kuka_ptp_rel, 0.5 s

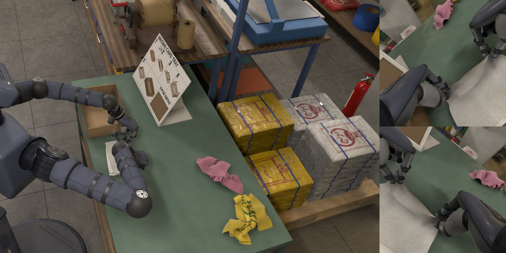R joints 51 80 -74 131 38 -68 94, 430 -319 865, -1 18 -98, 88 -47 -9, 1, tips 18 31 125, 24 47 125, 5 46 125, -10 43 56, -22 42 51. L joints 75 -6 -88 61 77 -53 14, 533 -203 866, -18 -1 -98, -55 83 9, 0, tips 18 -37 124, 25 -50 126, 6 -44 123, -10 -43 56, -22 -42 51. Torso joints 678. Base. Camera -463 -956 2270, 64 29 -72, 51 -85 11

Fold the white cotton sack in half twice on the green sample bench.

R: PTP_REL {A1 -0.28, A2 -0.46, A3 0.16, A4 -2.41, A5 -3.80, A6 1.24, A7 -1.01}
R: GRIP(0.3)
L: PTP_REL {A1 -0.72, A2 -2.53, A3 0.99, A4 -5.24, A5 -0.55, A6 3.32, A7 -3.54}
L: SET_thumb({thumb_x 1.1, thumb_y -3.9, thumb_z -1.9})
L: SET_index({index_x -1.3, index_y 1.8, index_z -2.0})
L: SET_middle({middle_x -0.5, middle_y 1.5, middle_z -1.0})
